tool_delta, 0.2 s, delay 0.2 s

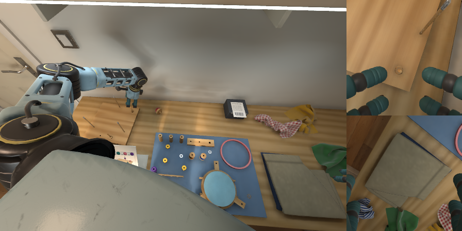R 541 428 5, 0 100 0, -52 0 85, 112, tips 19 -66 131, 19 66 131, -19 66 131, -19 -66 131. L -266 626 500, -45 89 3, -17 -12 98, 33, tips 19 25 109, 19 -24 110, -19 -25 110, -19 25 109. Base. Head 29 57. Camera 750, 0 84 54, 100 0 0

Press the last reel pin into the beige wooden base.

R500500500500500500500i500500500r500500500 L499504505510488466499t500500500i500500500m500501500r500500501 B500500500 E500499
